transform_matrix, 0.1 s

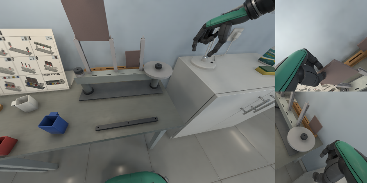R 553 -325 253, 0 0 -100, 83 55 0, 29, tips 15 16 124, 15 77 126, 6 44 74, -10 40 66, -21 39 60. L 614 93 412, 7 23 -97, -99 -6 -9, 0, tips 16 -41 123, 17 -53 125, 7 -44 64, -10 -43 57, -21 -42 52. Base. Head -8 30. Camera 221 -13 403, 66 -12 -74, -13 -99 4
right matrix: -0.551 0.834 0.004 0.553 0.834 0.552 0.000 -0.325 -0.002 0.003 -1.000 0.253; gripper: 0.029; thumb: 0.015 0.016 0.124; index: 0.015 0.077 0.126; middle: 0.006 0.044 0.074; ring: -0.010 0.040 0.066; little: -0.021 0.039 0.060
left matrix: 0.079 -0.994 0.075 0.614 -0.972 -0.060 0.226 0.093 -0.220 -0.091 -0.971 0.412; gripper: 0.000; thumb: 0.016 -0.041 0.123; index: 0.017 -0.053 0.125; middle: 0.007 -0.044 0.064; ring: -0.010 -0.043 0.057; little: -0.021 -0.042 0.052
base: 0.000 0.000 0.000
head: -0.139 0.524

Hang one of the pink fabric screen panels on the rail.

right index: 0.015 0.078 0.126; middle: 0.006 0.043 0.074; little: -0.021 0.039 0.059
left matrix: 0.081 -0.993 0.084 0.615 -0.969 -0.059 0.241 0.092 -0.235 -0.101 -0.967 0.409; thumb: 0.016 -0.046 0.122; index: 0.017 -0.048 0.123; ring: -0.010 -0.042 0.056; little: -0.021 -0.041 0.052
